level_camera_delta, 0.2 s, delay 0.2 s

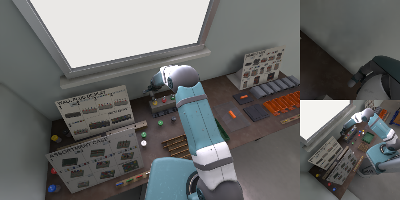R 14 813 596, 7 96 -25, -26 26 93, 35, tips 14 12 124, 15 80 125, 6 43 74. Base. Camera 910, 0 82 58, 100 0 0

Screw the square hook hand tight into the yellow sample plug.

R502473497502500501497t501502501i500500500m500500500 B500500500
